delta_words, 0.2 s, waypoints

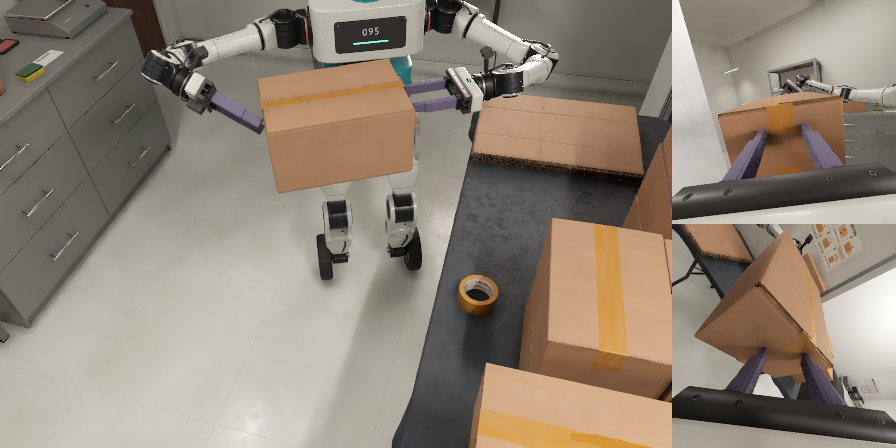R -223 745 1057, 84 44 -31, 13 -72 -68, 63. L 124 742 1127, -98 0 -19, -19 0 98, 64. Base. Camera 1248, -4 71 70, 100 6 0

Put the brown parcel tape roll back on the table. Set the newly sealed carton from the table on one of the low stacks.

R right 17 up 1 away 5 ccw 2 tipright 1 open 1 L left 12 down 1 away 1 tipaway 0 close 1 B498500486
